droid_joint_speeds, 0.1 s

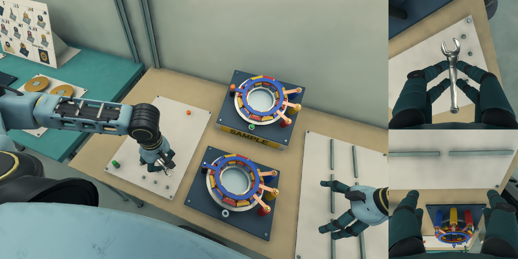R joints 80 86 -106 123 -92 60 35, 351 -290 987, 0 26 -97, -100 1 0, 112, tips 19 -66 132, 19 66 131, -19 66 131, -19 -66 131. L joints 57 72 -88 137 61 -78 42, 300 225 972, 0 0 -100, -90 44 0, 9, tips 19 12 131, 19 -14 131, -19 -11 131, -19 13 130. Torso joints 844. Base. Camera 118 26 1532, 51 21 -83, 38 -93 0

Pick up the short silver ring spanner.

[0.00, 0.00, 0.00, 0.00, 0.00, 0.00, 0.00, 0.00, 0.000, 0.000, 0.000, 0.000, 0.000, 0.000, 0.000, 0.000, 0.000, 0.000, 0.000, 0.000, 0.08, -0.19, 0.01, 0.00, 0.05, -0.13, -0.46, 1.00, 0.000, 0.000, 0.000, 0.000, 0.000, 0.000, 0.000, 0.000, 0.000, 0.000, 0.000, 0.000, 0.000, 0.000, 0.000, 0.00]
